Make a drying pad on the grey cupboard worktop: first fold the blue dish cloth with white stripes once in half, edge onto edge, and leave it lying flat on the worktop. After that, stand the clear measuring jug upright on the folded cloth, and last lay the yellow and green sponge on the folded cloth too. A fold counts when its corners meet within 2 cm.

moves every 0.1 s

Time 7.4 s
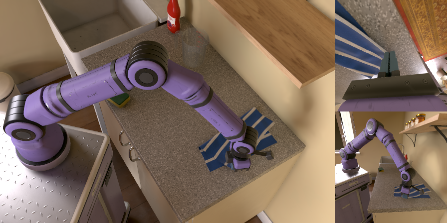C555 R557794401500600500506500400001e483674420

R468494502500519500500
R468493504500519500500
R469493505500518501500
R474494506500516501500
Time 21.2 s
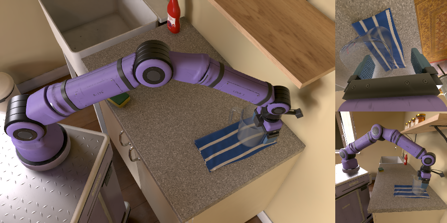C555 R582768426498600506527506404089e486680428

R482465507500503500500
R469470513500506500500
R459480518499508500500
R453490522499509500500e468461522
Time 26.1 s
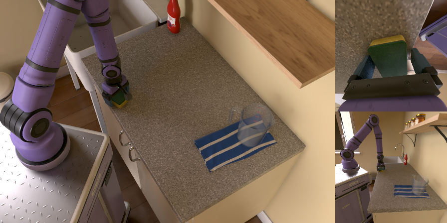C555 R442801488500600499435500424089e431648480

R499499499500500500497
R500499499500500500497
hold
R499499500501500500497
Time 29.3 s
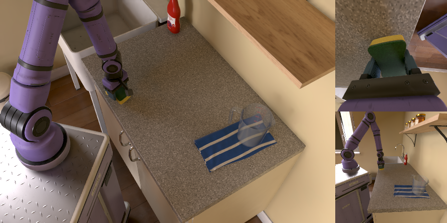C555 R444792486500600500435500424054e422641476

R524485484500500500497
R526493483
R525498483500500500497
R522499484
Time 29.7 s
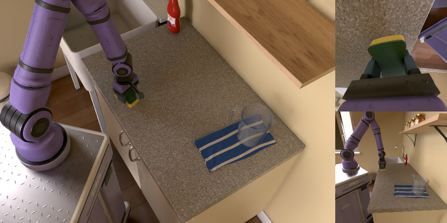C555 R455788479500600500435500424053e425639470

R515499489500500500497
R506499495
hold
hold
hold
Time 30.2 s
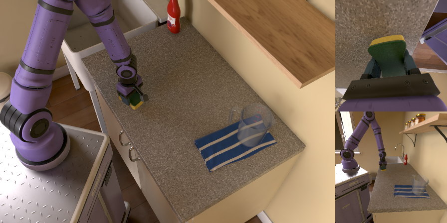C555 R459788477500600500435500424052e428639469

hold
hold
R499500500
hold
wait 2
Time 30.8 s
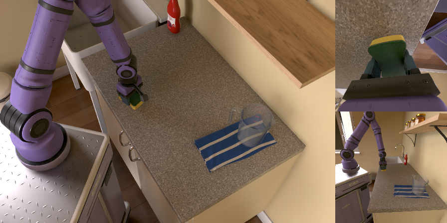C555 R459788477500600500435500424052e428639469

R510499492500498500500
R522499484500495500500
R531499478500493500500
R536499475500492500500
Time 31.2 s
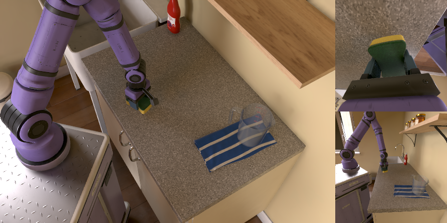C555 R467788471500600500440500420052e434640465

R541499472500491500500
R545499471500491499500
R546499469500490499500
R544498470500490500500
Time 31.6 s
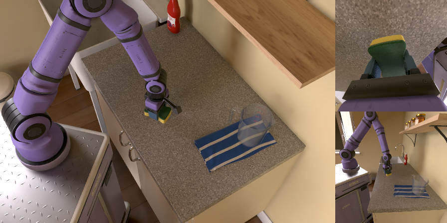C555 R489788457500600500453500412052e445643457

R545498469500490500500
R545499469500490499500
R546499469500490499500
R545499470500490500500
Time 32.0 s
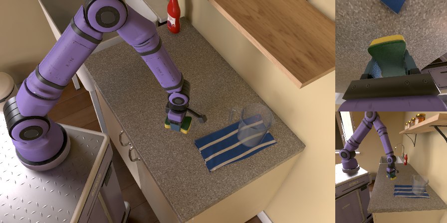C555 R509788444500600500467500405052e456648448

R545499470500490500500
R544499469500490499500
R545498469500490499500
R544499470500491500500
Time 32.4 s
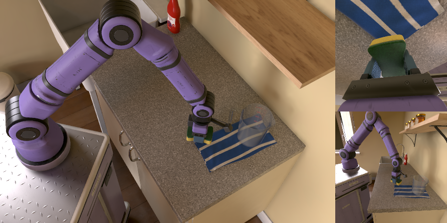C555 R527788433500600500480500402052e466654438

R539505473500493500500
R533511476500494499500
R522517485
R512522491
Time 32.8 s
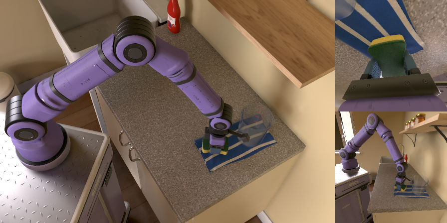C555 R542794423500600499489499401052e475663432

R504520496
R501514498
R499506499
hold
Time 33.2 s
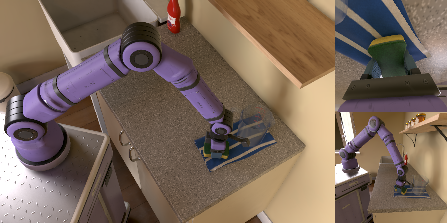C555 R543800422500600499489499401052e478668431

hold
R499499500
R499499500501500500540
R499499499501500500540
R499499499500500500531
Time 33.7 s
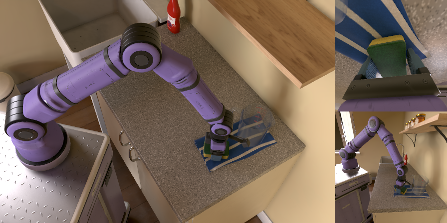C555 R543800422500600500489500401084e479668430

hold
R499497500
R499489499
R499480499
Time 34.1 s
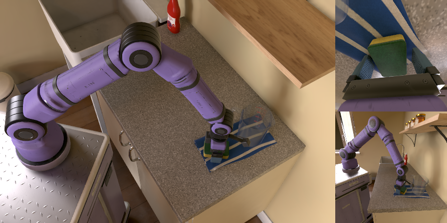C555 R543799422500600500489500401093e478667431

R498472499
R496467498
R492462496
R487458493
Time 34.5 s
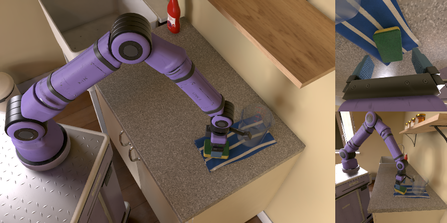C555 R541785421500600500489500401093e471659430

R482457492
R480460491
R481464491
R483469491
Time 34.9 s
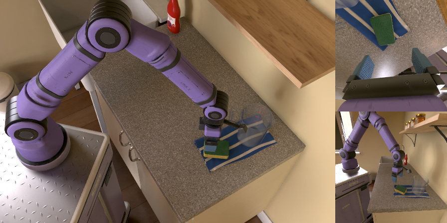C555 R534768418500600500489500401093e459646428

R486475493
R488480495
R493488497
hold
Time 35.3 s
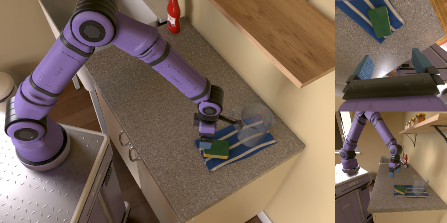C555 R529760416500600500489500401093e453640427

hold
hold
hold
hold
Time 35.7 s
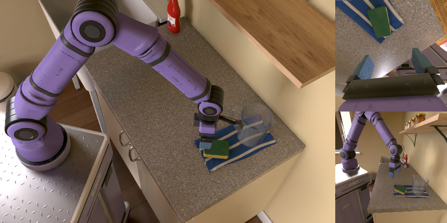C555 R529760416500600500489500401093e453641427

hold
hold
hold
hold
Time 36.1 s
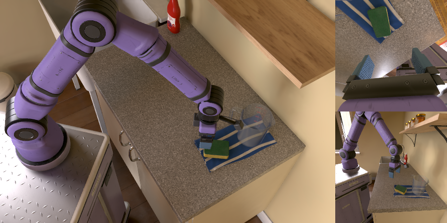C555 R529760416500600500489500401093e453641427

done
